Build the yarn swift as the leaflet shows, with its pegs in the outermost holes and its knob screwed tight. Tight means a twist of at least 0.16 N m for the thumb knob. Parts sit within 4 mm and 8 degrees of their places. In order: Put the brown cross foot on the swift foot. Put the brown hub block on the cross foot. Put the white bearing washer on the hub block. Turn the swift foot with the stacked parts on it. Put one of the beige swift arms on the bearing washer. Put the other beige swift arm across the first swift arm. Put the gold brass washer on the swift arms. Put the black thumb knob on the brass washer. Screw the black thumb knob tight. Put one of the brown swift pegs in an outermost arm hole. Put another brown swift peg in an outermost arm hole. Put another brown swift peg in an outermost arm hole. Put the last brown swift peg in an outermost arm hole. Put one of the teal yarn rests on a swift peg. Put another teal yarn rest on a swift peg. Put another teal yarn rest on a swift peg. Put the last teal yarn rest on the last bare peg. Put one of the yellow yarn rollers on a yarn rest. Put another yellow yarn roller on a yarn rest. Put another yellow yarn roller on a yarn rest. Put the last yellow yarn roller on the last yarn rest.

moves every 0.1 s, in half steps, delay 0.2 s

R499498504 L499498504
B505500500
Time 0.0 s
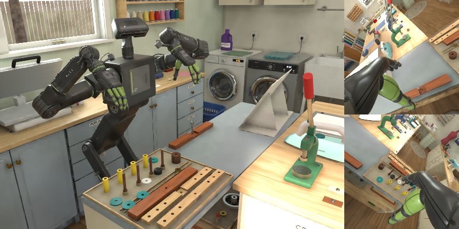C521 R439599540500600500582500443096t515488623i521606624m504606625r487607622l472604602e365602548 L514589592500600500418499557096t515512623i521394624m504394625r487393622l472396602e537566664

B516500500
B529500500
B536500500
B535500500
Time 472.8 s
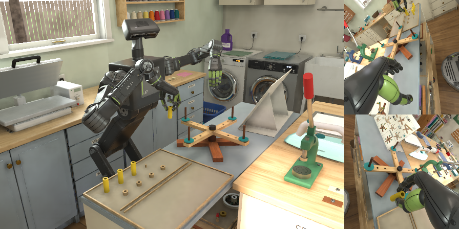C521 R496614566499600500599500514013t515533624i523561625m506562625r490543557l479541552e422610525 L555613668500600501512499599072t515497624i521410625m504410626r488409621l472407608e536593756

R534490564500494500500
R536492563
R536496561
R533500558502498498500e560476519
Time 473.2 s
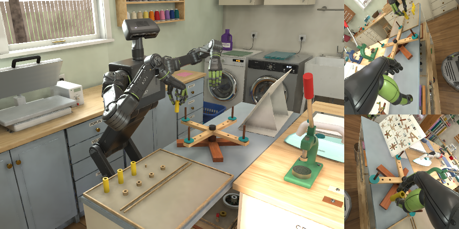C521 R504612581499600500599501517013t515533624i523561625m506562625r490543557l479541552e442608526 L555613668499600501512499599072t515497624i521410625m504410626r488409621l472407608e536593756

R530504552e545472515
R524504541
R519504531
R511502521
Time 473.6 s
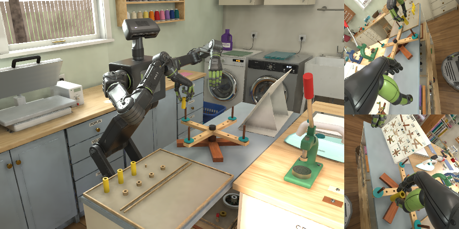C521 R512613593499600500598501518013t515533624i523561625m506562625r490543557l479541552e456604530 L555613668499600501512500599072t515497624i521410625m504410626r488409621l472407608e536592756

R504500512
R499500504
hold
hold
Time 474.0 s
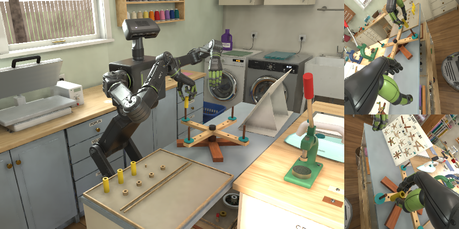C521 R515613597500600500598500518013t515533624i523561625m506562625r490543557l479541552e462603532 L555613668499600501512500599072t515497624i521410625m504410626r488409621l472407608e536592756

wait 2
R496498499
hold
R496498499498500500500
hold
R498498500500500500500
hold
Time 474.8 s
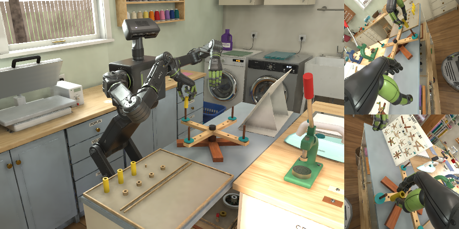C521 R515613597500600500598500518013t515533624i523561625m506562625r490543557l479541552e462603532 L555613668499600500512500599072t515497624i521410625m504410626r488409621l472407608e536592756

R494498503500500498500
R493500509
R494500511499500496500
R496500511499500496500t501505499m500496498
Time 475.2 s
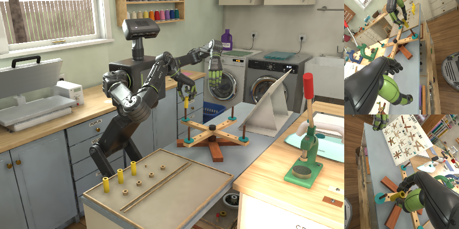C521 R515613597500600500598500518013t515533624i523561625m506562625r490543557l479541552e462603533 L555613668499600500512500599072t515497624i521410625m504410626r488409621l472407608e536592756

R496500511499500496500
R494500511499500496500
R494500511499500496500
R496500511497500496500
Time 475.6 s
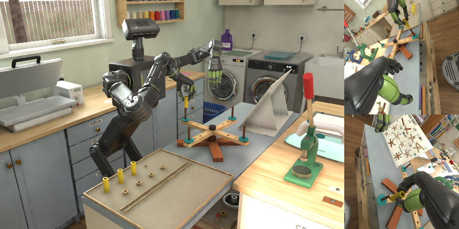C521 R514614600502600499598498518013t516533624i523561625m506561625r490543557l479541552e464603533 L555613668499600500512500599072t515497624i521410625m504410626r488409621l472407608e536592756

R496500511
R493502509500500498500
R495502505500500498500
R496502501500500498500
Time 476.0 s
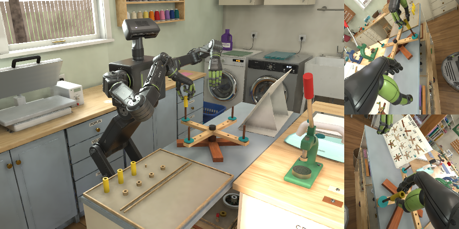C521 R514614603505600498598496518013t516533624i523561625m506561625r490543557l479541552e466602534 L555613668499600500512500599072t515497624i521410625m504410626r488409621l472407608e536592756

hold
R496500501
R496500501
hold
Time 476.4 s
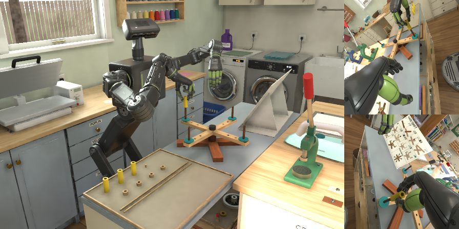C521 R514615603506600498598495518013t516533624i523561625m506561625r490543557l479541552e466603535 L555613668499600500512500599072t515497624i521410625m504410626r488409621l472407608e536592756

hold
R498498498
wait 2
R496500501t499505499i500499500
hold
R496500499
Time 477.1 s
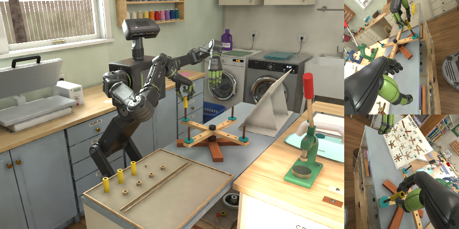C521 R514615603506600498598495518013t516533624i523561625m506561625r490543557l479541552e466603535 L555613668499600500512500599072t515497624i521410625m504410626r488409621l472407608e536592756

R498502498
R498502498
R496502501t499506498
R496502501
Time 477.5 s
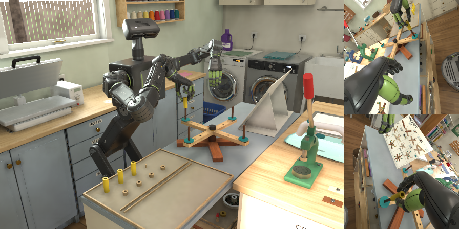C521 R514616603506600498598495518013t516533624i523561625m506561625r490543557l479541552e466603534 L555613668499600500512500599072t515497624i521410625m504410626r488409621l472407608e536592756

R498502498
R498502498
R498502498
R498504498
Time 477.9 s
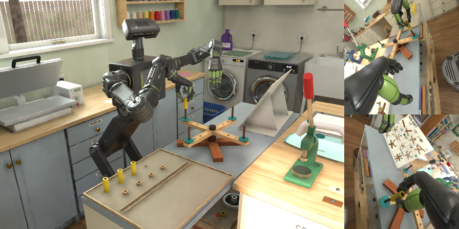C521 R514617603506600498598495518013t515533624i523561625m506562625r490543557l479541552e465604534 L555613668499600500512500599072t515497624i521410625m504410626r488409621l472407608e536592756

R498506498
R498508498
R498508498
R498508498
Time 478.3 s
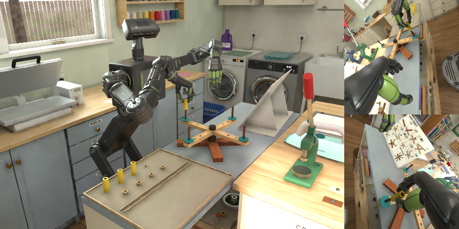C521 R514618603506600498598495518013t515533624i523561625m506562625r490543557l479541552e465605534 L555613668499600500512500599072t515497624i521410625m504410626r488409621l472407608e536592756

R498510498
R498510500
R498510500
R496510499
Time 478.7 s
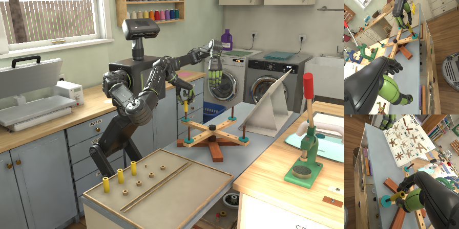C521 R514621603506600498598495518013t515533624i523561625m506562625r490543557l479541552e464607534 L555613668499600500512500599072t515497624i521410625m504410626r488409621l472407608e536592756

R496510499
R496508499
R496508501
R496510501
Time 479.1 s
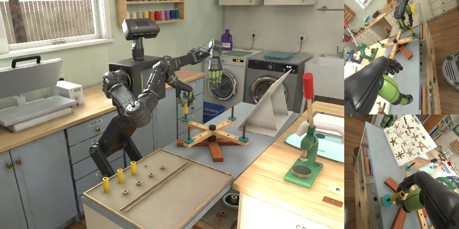C521 R514623603506600498598495518013t515533624i523561625m506562625r490543557l479541552e463609534 L555613668499600500512500599072t515497624i521410625m504410626r488409621l472407608e536592756

R498510500t501506499i500498500m500495499
R498510498
R498510498
R498510498
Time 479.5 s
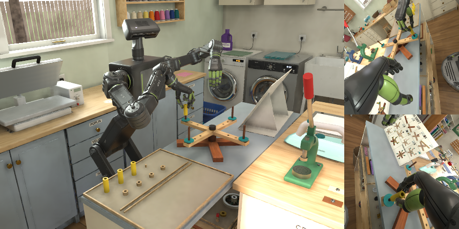C521 R514625603506600498598495518013t515533624i523561625m506562625r490543557l479541552e462610534 L555613668499600500512500599072t515497624i521410625m504410626r488409621l472407608e536592756

R498508498
R498508500
R498510500
R496510501
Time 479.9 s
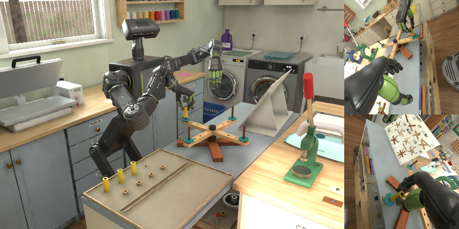C521 R514628603506600498598495518012t516533624i524561625m506561625r490543557l479541552e461612534 L555613668499600500512500599072t515497624i521410625m504410626r488409621l472407608e536592756

R496510499
R498508498
R498506498
hold
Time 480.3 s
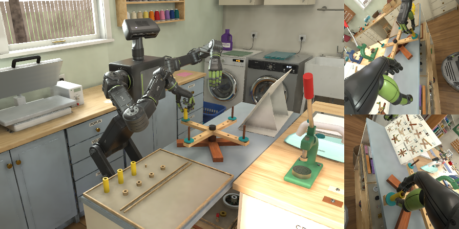C521 R514631603506600498598495518012t516533624i524561625m506561625r490543557l479541552e460614534 L555613668499600500512500599072t515497624i521410625m504410626r488409621l472407608e536592756

R496500501
hold
hold
Rt499505498m500496498
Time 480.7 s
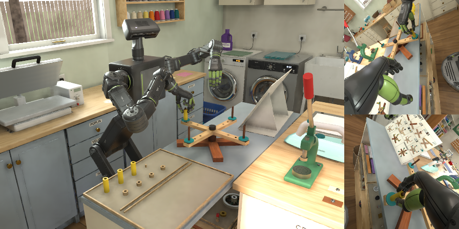C521 R514632603506600498598495518012t516533624i524561625m506561625r490543557l479541552e460615534 L555613668499600500512500599072t515497624i521410625m504410626r488409621l472407608e536592756

Rt500502499i500499499m500498499
Rt500499500i500501500m500501500
Rt500497500i500503500m500503500
Rt500496500i500505500m500505500
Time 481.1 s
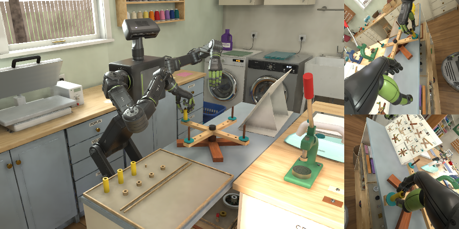C521 R514632603506600498598495518013t516533624i524561625m506561625r490543557l479541552e460615534 L555613668499600500512500599072t515497624i521410625m504410626r488409621l472407608e536592756

Rt500490500i500510500m500510500r500499502l500499502
Ri500508500m500508500r500500504l501498503
Rt499494500r500499504l500499505
Rm500501500l500499504
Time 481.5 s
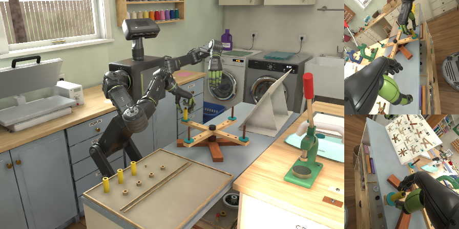C521 R514632603506600498598495518028t516525624i524569625m506569625r490542558l478540553e460615534 L555613668499600500512500599072t515497624i521410625m504410626r488409621l472407608e536592756

Rr499500502l500500503
Rr500500502
Rr500500502l500500502
Rr500500502
Rr500500502
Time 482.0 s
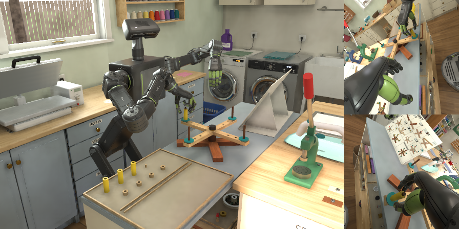C521 R514632603506600498598495518035t515522624i524571625m506572625r490541563l478539559e460615534 L555613668499600500512500599072t515497624i521410625m504410626r488409621l472407608e536592756

hold
Rr500499501l501500500
Rr500499501
hold
R498492498
R496484499
R496472501
R498460502
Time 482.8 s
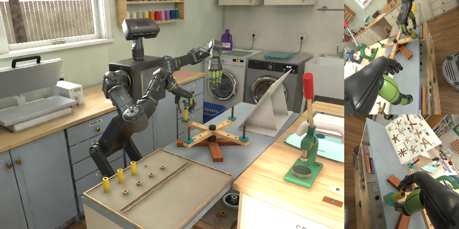C521 R514631603506600498598495518035t515522624i524571625m506572625r490540566l479539560e460614534 L555613668499600500512500599072t515497624i521410625m504410626r488409621l472407608e536592756

R497446496
R492438485
R478456465500502500500
R463484443500504502500
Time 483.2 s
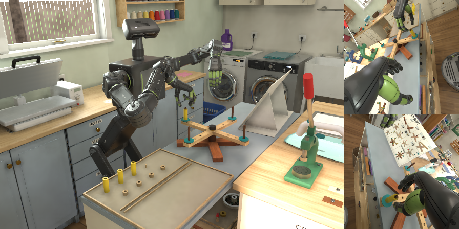C521 R514621602506600498598494518035t515522624i524571625m506572625r490540566l479539560e463609534 L555613668499600500512500599072t515497624i521410625m504410626r488409621l472407608e536592756

R457502432
R459508431500504502500
R461510433
R462512435500504502500
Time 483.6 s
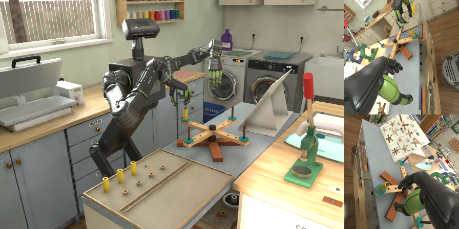C521 R506618590505600498599495516035t515522624i524571625m506572625r490540566l479539560e451607528 L555613668499600500512500599072t515497624i521410625m504410626r488409621l472407608e536592756

R459512433
R457508432500504500500
R459508431500504500500
R461508431502504502500
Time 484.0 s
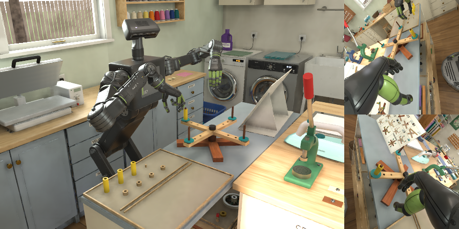C521 R498621575504600498599496513035t515522624i524571625m506572625r490540566l479539560e428609524 L555613668499600500512500599072t515497624i521410625m504410626r488409621l472407608e536592756

R461508431
R461508431500504502500
R461510431
R459510431500504502500
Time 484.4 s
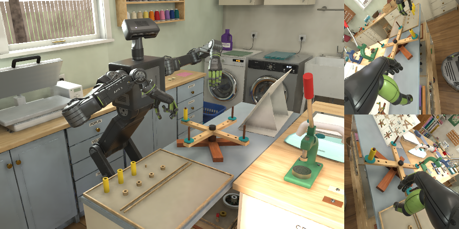C521 R489623560503600499599497511035t515522624i524571625m506572625r490540566l479539560e403605527 L555613668499600500512500599072t515497624i521410625m504410626r488409621l472407608e536592756

R459512431
R461512433500504500500
R459512433500504500500
R458512436500504502500
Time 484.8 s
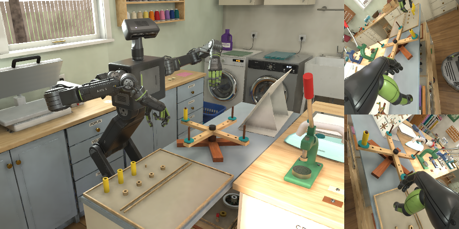C521 R481625546502600499600498508035t515522624i524571625m506572625r490540566l479539560e383592535 L554613668499600500512500599072t515497624i521410625m504410626r488409621l472407608e536592756

R459510433500504502500e474476526
R461510433500504502500
R461512433
R461512431500504502500
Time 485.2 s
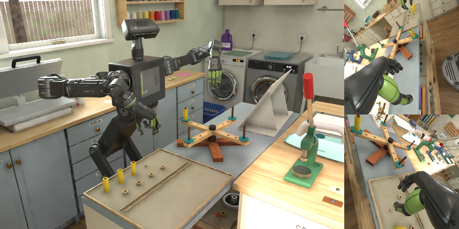C521 R471628530501600500600499505035t515522624i524571625m506572625r490540566l479539560e374582543 L554613668500600500512500599072t515497624i521410625m504410626r488409621l472407608e536593756

R461510433
R464510435500504502500
R469524442
R475542453500502502500
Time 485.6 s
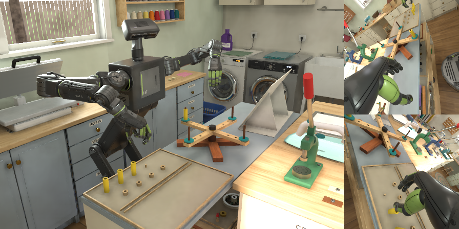C521 R463631515501600500600499502035t515522624i524571625m506572625r490540566l479539560e372580545 L554613668500600500512500599072t515497624i521410625m504410626r488409621l472407608e536593756

R484556472
R492564489
R497556496
R500542500
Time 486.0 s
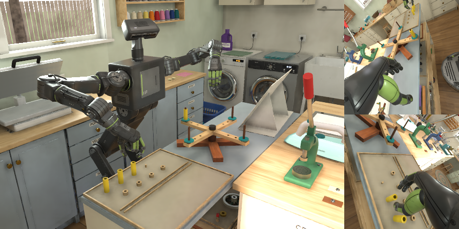C521 R458641506500600501600500501035t515522624i524571625m506572625r490540566l479539560e373582544 L554613668500600501512500599072t515497624i521410625m504410626r488409621l472407608e536593756

R502528502
R502518502
hold
hold
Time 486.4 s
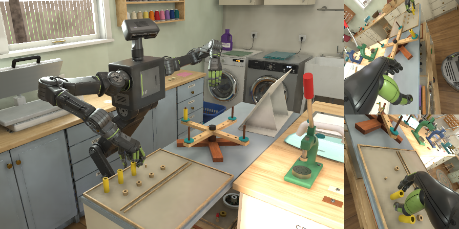C521 R458650505500600500600500501035t515522624i524571625m506572625r490540566l479539560e374583543 L554613668500600501512500599072t515497624i521410625m504410626r488409621l472407608e536593756

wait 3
R502498502
hold
hold
R503498504t500504500i500497500m500496500
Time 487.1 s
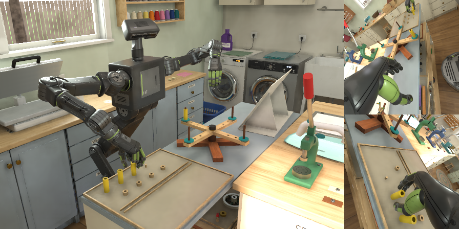C521 R458651506500600500600500501035t515522624i524571625m506572625r490540566l479539560e374583543 L554613668500600501512500599072t515497624i521410625m504410626r488409621l472407608e536593756

R505498503t500512500i500489500m500488500
Rt500512500i500489500m500488500
R502500502t500503500i500499500m500499500
Rt501507498i499498499m500497498r500500498l500500498
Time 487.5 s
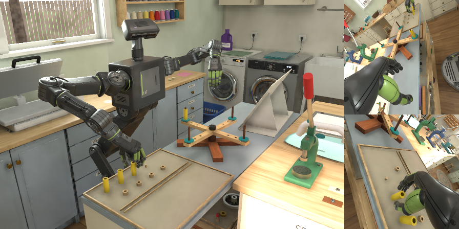C521 R458650506500600500600500501026t515526625i524568625m506567626r490540566l479539560e374583543 L554613668500600501512500599072t515497624i521410625m504410626r488409621l472407608e536593756

Rt501508497i499497499m500496498r500500497
R500498500t501508498l501500497
Rm499495499r500500497
Rt500506499r500500497l501501497
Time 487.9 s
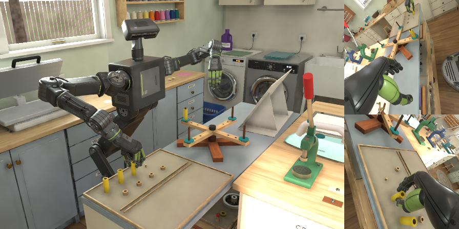C521 R459651506500600500600500501013t516534624i523562625m507562625r490540564l479539558e374584543 L554613668500600501512500599072t515497624i521410625m504410626r488409621l472407608e536593756

Rt500503499i500499500m500497499
Rr500500497l500500498
Rt499504499r500501498l500500498
Rm500497499
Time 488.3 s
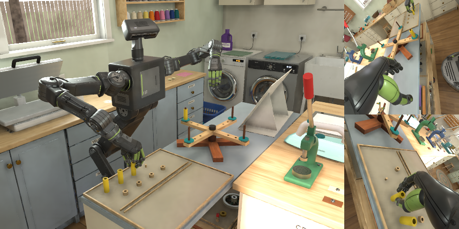C521 R459651506500600500600500501013t516534624i523561625m506562625r490540561l479540555e374584543 L554613668500600501512500599072t515497624i521410625m504410626r488409621l472407608e536593756

R500494502
R500490502
R500486500
R500482500
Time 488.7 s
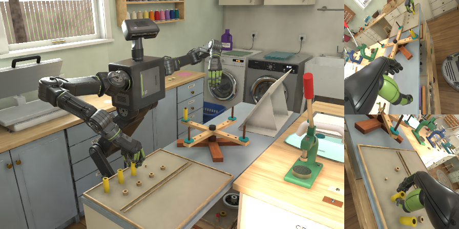C521 R459650506500600500600500501013t515533624i523561625m507562625r490541559l479540553e374583543 L554613668500600501512500599072t515497624i521410625m504410626r488409621l472407608e536593756

R500478500
R500474502
R500470502
R502464500
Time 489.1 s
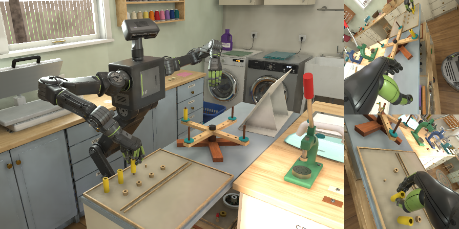C521 R459647506500600500600500501013t515533624i523561625m507562625r490541559l479540553e374583543 L554613668500600501512500599072t515497624i521410625m504410626r488409621l472407608e536593756

R500456502
R500446502
R503430504
R507420505500502500500
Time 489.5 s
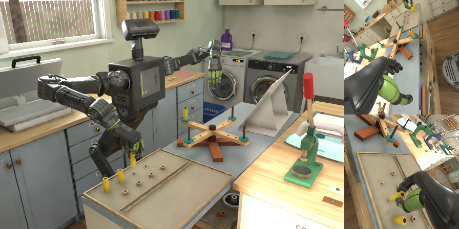C521 R459640506500600500600500501013t515533624i523561625m507562625r490541559l479540553e373582544 L554613668500600501512500599072t515497624i521410625m504410626r488409621l472407608e536593756

R519424515
R534432525500504500500t500505499i500498500m499496499l500501500
R548450537500506500500
R556468546500506500500
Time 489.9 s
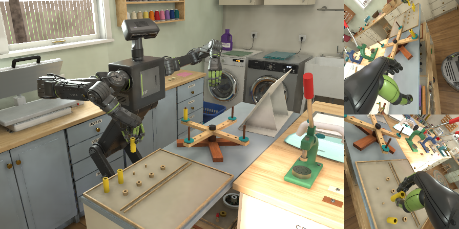C521 R460623508500600500600500500013t515533624i523561625m507562625r490541559l479540553e373582544 L554613668500600501512500599072t515497624i521410625m504410626r488409621l472407608e536593756

R560482551500506500500t501506498i500498499m500495498r499501499
R563490553500506500500
R562492551502506500500l500500499e563558460
R560488551502506500500t500507498i500497499m500495498
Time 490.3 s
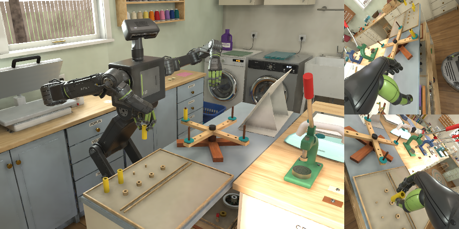C521 R472615517500600500600500495012t515533624i523560625m506562626r490542559l479541553e380589538 L554613668500600501512499599072t515497624i521410625m504410626r488409621l472407608e536593756

R561486553500506500500t500506499i500498500
R561486555498508500500e590538468
R561484553500508500500t500507498
R561484553500506500500t499506498
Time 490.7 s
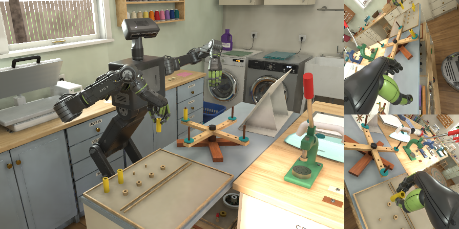C521 R486613529500600500600500490012t516533624i524560625m506561625r490542558l478541552e397602529 L554613668500600501512499599072t515497624i521410625m504410626r488409621l472407608e536592756

R563488553500504498500
R562492551500504498500
R562496549500504500500
R560498551
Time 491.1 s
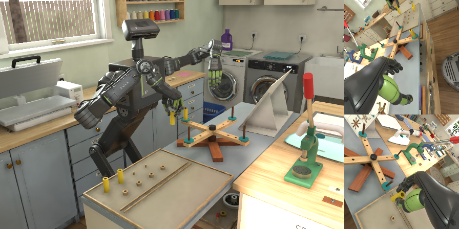C521 R500610541500600500599500485012t515533624i524560625m506561625r490542558l478541552e418606524 L555613668500600501512500599072t515497624i521410625m504410626r488409621l472407608e536593756

R562498551
R564496549
R566498549
R566500551
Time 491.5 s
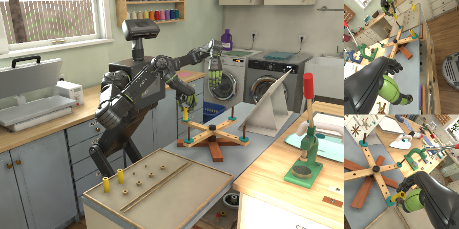C521 R514610552499600500599501484012t515533624i524560625m506561625r490542558l478541552e437606525 L555613668499600501512499599072t515497624i521410625m504410626r488409621l472407608e536593756

R566500549
R564500547
R562500547500502498500t501507498i499497499
R562500547t501508498r500501499
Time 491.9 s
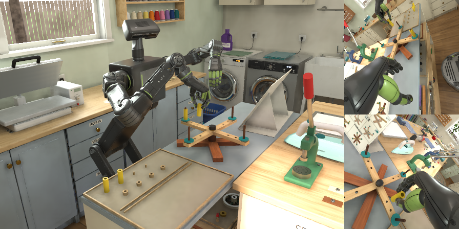C521 R528610561499600500599501484012t515533624i524560625m506561625r490542558l478541552e455605529 L555613668499600501512499599072t515497624i521410625m504410626r488409621l472407608e536593756

R562498545m500494498l500501499
R564500545t500507498m500495498
R565502545t500508498m500494498r500500499
R566502547
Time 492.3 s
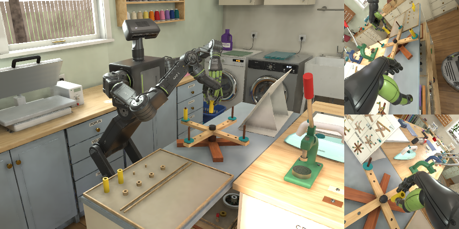C521 R545610573499600500599501483012t515533624i523560625m506561625r490543557l478541552e470603537 L555613668499600501512500599072t515497624i521410625m504410626r488409621l472407608e536593756

R562502551
R558502552
R550504551
R540506551
